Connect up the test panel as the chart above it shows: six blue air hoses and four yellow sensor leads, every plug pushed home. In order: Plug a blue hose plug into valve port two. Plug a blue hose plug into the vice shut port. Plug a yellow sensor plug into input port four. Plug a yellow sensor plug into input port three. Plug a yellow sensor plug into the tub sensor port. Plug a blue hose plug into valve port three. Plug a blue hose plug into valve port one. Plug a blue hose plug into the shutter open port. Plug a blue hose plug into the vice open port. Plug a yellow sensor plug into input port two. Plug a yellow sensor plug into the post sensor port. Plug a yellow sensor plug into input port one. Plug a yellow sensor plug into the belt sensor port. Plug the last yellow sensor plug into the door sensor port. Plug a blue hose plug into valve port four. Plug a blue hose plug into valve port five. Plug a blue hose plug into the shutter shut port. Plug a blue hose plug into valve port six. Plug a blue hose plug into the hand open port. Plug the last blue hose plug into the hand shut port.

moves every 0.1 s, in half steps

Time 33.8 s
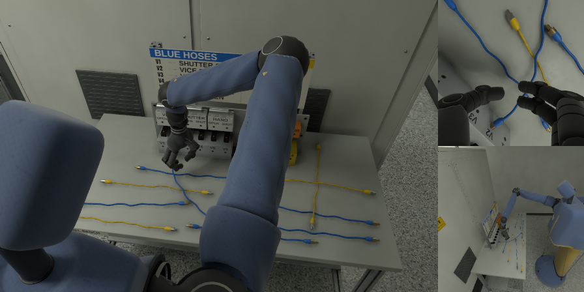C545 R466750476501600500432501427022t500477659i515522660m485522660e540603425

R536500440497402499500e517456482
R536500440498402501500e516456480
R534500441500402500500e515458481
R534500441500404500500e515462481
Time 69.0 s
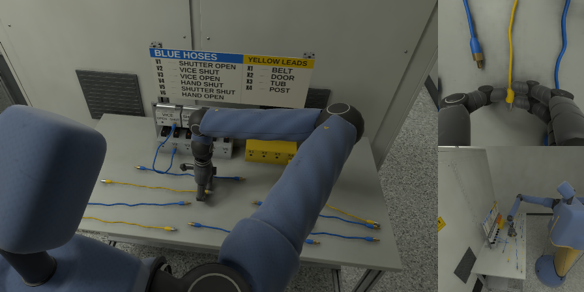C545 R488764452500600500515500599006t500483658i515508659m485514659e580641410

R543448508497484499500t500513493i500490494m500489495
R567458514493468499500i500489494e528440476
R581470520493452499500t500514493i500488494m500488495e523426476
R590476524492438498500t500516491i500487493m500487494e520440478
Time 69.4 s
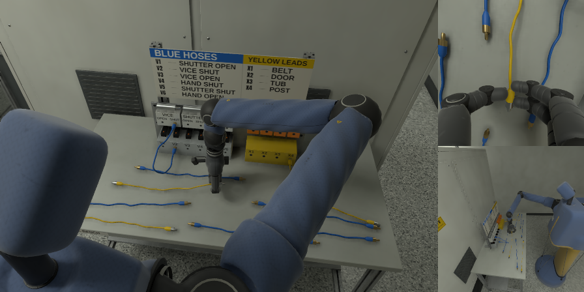C545 R501756455500600497492503600005t500483658i515509660m485514659e585629405

R597480525489430497500t500518489i500485491m500485492e519458481
R597488525488426495500t500519488i500484490m500484491
R597486525491422491500
R601488523493422490500e501466493
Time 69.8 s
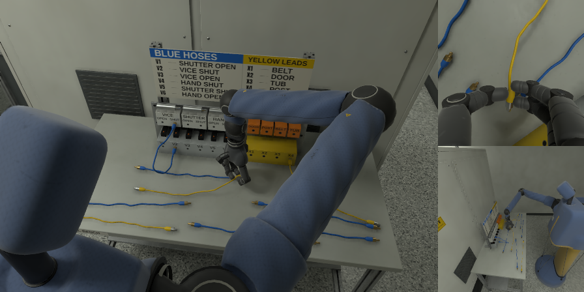C545 R522753460507599491442511581004t500484658i515508660m485514660e588621402

R599486524494422489500
R601486523493422488500
R600486521495426487500
R598490522498432488500
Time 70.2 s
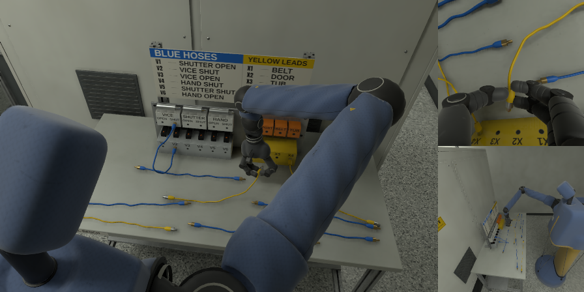C545 R544751465518598493409519537004t500484658i515508660m485514660e590614399

R591494521500442491500
R565510515501464493500
R540524510502484495500
R515530510
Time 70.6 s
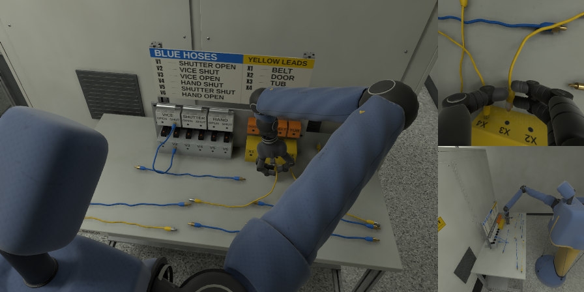C545 R560753469524597499403524510004t500484658i515509660m485514660e594614395

R503526510
R498514505
hold
R498496496
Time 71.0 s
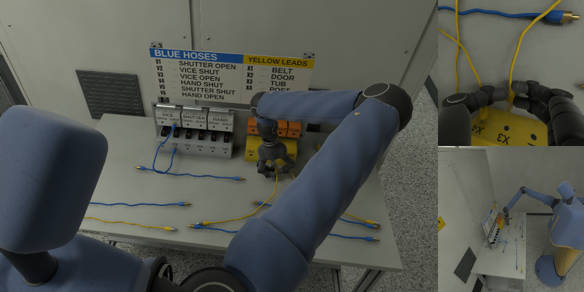C545 R560757471524597499403524510004t500484658i515508660m485514660e593616397

hold
hold
hold
hold
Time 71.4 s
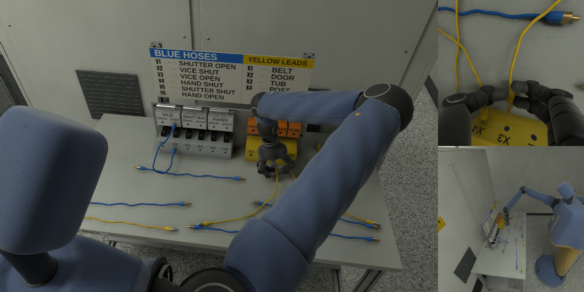C545 R560757471524597499403524510004t500484658i515508660m485514660e594616396

hold
hold
hold
hold
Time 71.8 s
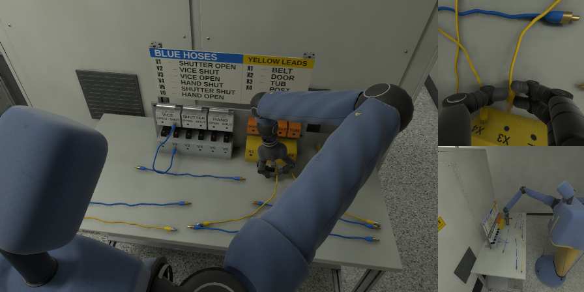C545 R560757471524597499403524510004t500484658i515508660m485514660e594616396

hold
R499496512498498501500
R502496524
R503496530497498499500
